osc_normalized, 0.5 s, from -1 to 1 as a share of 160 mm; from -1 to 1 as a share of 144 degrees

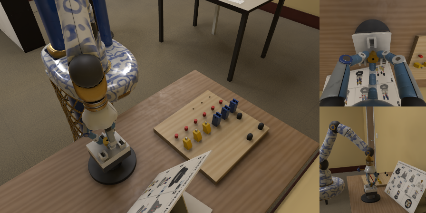R 439 -164 136, 0 0 -100, 55 83 0, 23, tips 0 -18 148, 16 10 148, -18 10 148. Base. Camera 873 -322 704, -54 45 -71, 66 75 -2

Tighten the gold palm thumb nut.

[0.000, 0.000, 0.000, 0.000, 0.000, -0.007, 0.93, 0.000, 0.124, -0.088, -0.155, -0.090, -0.132, 0.158, -0.088, -0.137, 0.000, 0.000, 0.000]
